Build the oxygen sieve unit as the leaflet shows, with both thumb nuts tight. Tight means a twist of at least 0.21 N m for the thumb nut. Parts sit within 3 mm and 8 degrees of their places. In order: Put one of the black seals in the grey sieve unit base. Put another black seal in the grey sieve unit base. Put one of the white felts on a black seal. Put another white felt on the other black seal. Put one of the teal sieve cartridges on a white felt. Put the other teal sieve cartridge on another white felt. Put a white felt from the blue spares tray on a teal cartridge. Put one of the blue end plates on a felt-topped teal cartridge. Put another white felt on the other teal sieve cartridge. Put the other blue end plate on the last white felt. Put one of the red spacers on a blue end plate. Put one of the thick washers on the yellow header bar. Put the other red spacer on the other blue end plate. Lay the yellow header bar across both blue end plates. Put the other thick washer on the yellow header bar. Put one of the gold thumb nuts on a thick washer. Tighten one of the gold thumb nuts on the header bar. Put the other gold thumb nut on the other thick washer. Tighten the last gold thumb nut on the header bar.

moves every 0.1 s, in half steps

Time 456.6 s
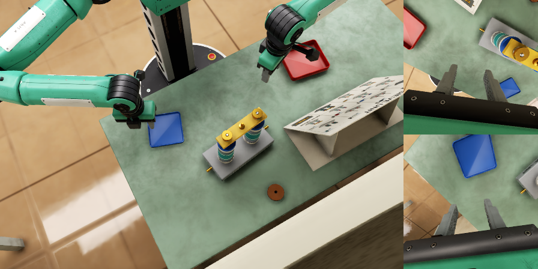C569 R441729345500600501600500498047e349676358 L538712377500600501438500422049e606668440

L532500575
L532500575
L532504572
L532508572
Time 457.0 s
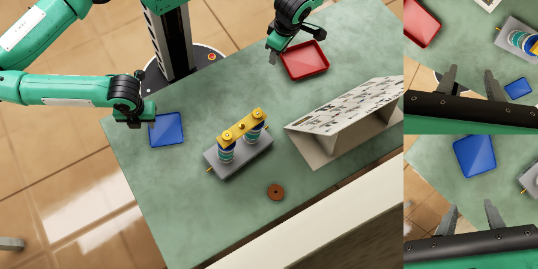C569 R441729345500600501600500498047e349676358 L546713394500600501438500422049e614669454

L531510571
L530510569
L527508564
L522506558e516498559
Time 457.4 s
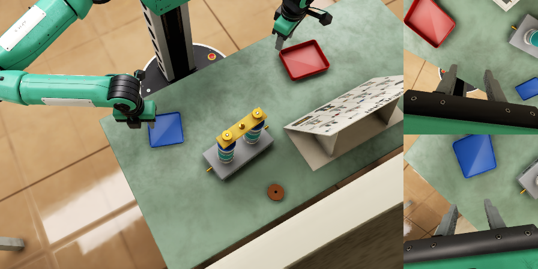C569 R441729345500600501600500498047e349676358 L552715408499600501438500422049e619671469

L519506545
L516504535
L512504525
L508500516
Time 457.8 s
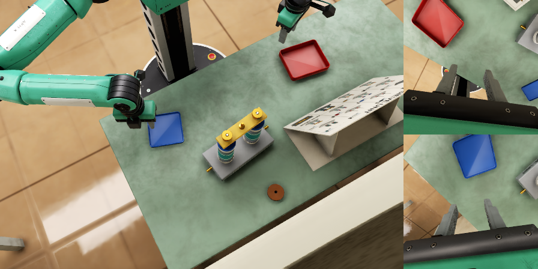C569 R441729345500600501600500498047e349676358 L555716415499600501438501422049e622671478

hold
L501498504
hold
hold
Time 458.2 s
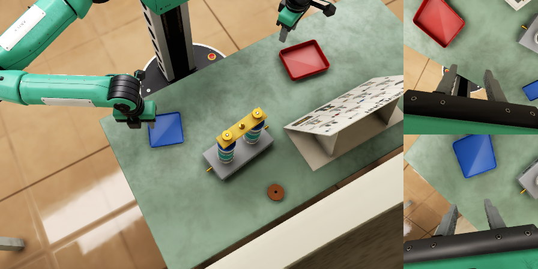C569 R441729345500600501600500498047e349676358 L555716415500600501438501422049e622671479

hold
hold
hold
hold
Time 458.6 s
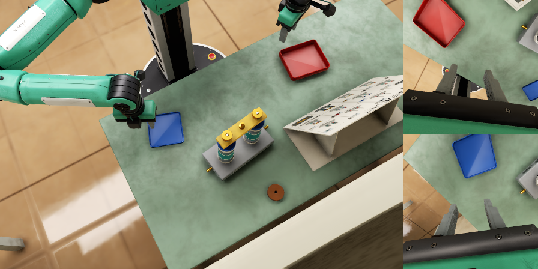C569 R441729345500600501600500498047e349676358 L555716415500600501438501422049e622671479

done
